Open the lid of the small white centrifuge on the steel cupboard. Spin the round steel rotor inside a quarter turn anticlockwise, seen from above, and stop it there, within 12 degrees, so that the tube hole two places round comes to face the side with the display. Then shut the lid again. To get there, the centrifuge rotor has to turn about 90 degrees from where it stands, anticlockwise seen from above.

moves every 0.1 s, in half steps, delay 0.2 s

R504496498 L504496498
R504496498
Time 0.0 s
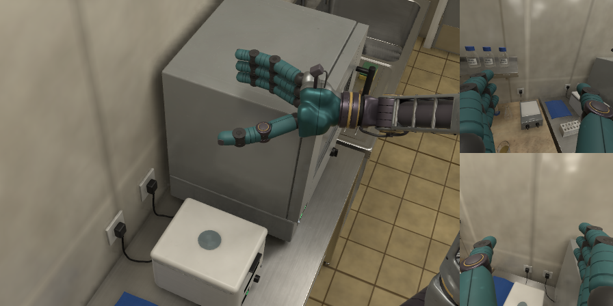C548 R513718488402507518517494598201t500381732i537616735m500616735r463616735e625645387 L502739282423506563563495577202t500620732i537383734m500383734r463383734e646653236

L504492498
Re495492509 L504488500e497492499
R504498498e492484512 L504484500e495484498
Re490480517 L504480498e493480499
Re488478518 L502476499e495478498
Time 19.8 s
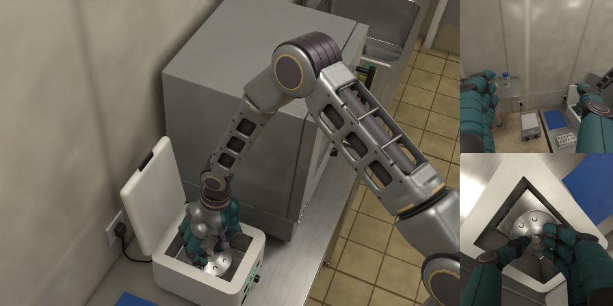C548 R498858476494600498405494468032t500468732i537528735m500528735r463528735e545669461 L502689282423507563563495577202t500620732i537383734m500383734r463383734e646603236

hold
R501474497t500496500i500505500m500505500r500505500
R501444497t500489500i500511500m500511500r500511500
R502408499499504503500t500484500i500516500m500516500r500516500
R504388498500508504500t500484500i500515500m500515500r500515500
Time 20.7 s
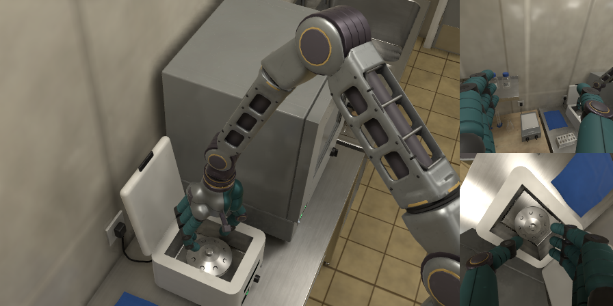C548 R496831477488599500403488477069t500450732i537547735m500547735r463547735e557647456 L502689282423506563563495577202t500620732i537383734m500383734r463383734e646603236

R489392505498536516500
R492394506498536516500
R486392504498536516500
R483392505499536518500
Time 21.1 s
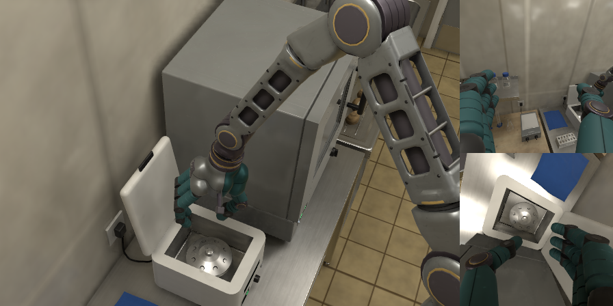C548 R493812478478597504402478499070t500449732i537548735m500548735r463548735e565634449 L501689282423506563563495577202t500620732i537383734m500383734r463383734e646603236

R472392510499534518500
R463396516499534518500
R446404526502530519500
R429418532502526519500
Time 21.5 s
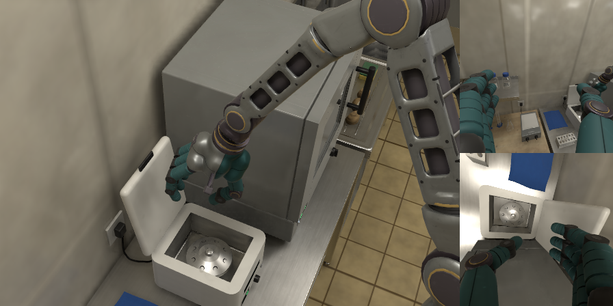C548 R487788481466593512410464526070t500449732i537548735m500548735r463548735e576618436 L502689282423506563563495577202t500620732i537383734m500383734r463383734e646603236

R412442539503518516500
R404466545503510512500
R405486547505502511500
R417496544507500510500
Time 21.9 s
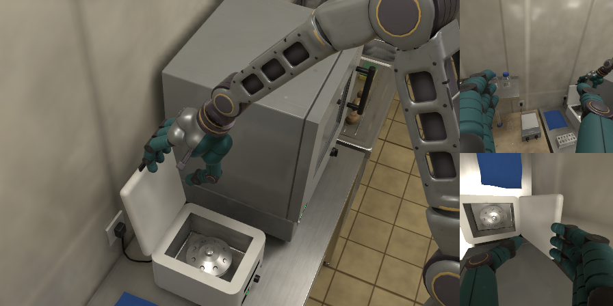C548 R470776488459589519419455538070t500449732i537548735m500548735r463548735e573618434 L502689282423506563563495577202t500620732i537383734m500383734r463383734e646603236

R437516530
R458536519506500508500
R484556507
R502566499
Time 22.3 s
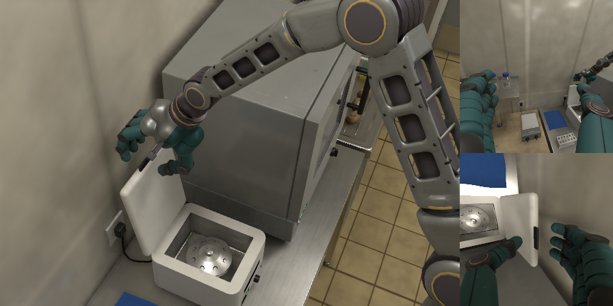C548 R456778495457588520420452537070t500449732i537548735m500548735r463548735e566624437 L501689282423507563563495578202t500620732i537383734m500383734r463383734e646603236

R511566495
R514558496
R512534497
hold
